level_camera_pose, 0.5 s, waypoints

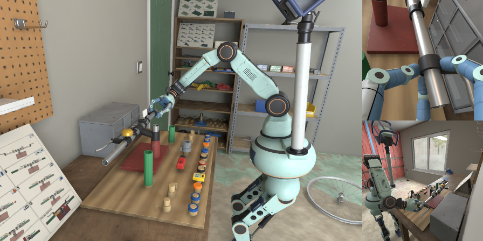R -112 388 1171, -44 46 -77, -79 21 57, 22, tips 0 -11 145, 29 18 145, -9 8 144. Base. Camera 1410, 2 34 94, 100 -5 0
R472597543456546423421521557022t500500500i500500500m500500500 B500500500

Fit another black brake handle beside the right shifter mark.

R470597532456546423417514555006t501516491i475483488m514490491
